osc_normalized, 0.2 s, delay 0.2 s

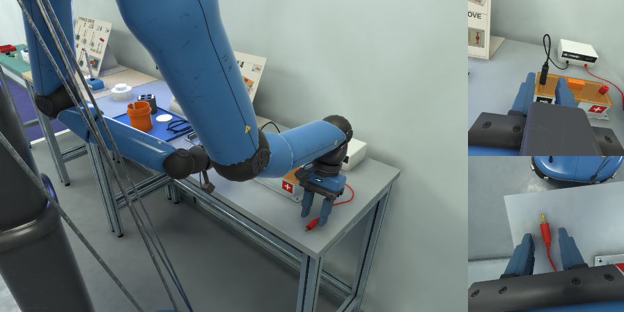R 465 -140 32, -21 -5 -98, -27 96 0, 38. L 427 124 120, 96 20 -21, 20 -98 0, 34. Base. Camera -57 -587 619, 46 72 -52, 83 -55 -3

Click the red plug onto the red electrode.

[-0.004, -0.004, -0.015, 0.000, 0.000, 0.000, 0.99, 0.000, 0.000, 0.000, 0.000, 0.000, 0.000, 0.28, 0.000, 0.000, 0.000]
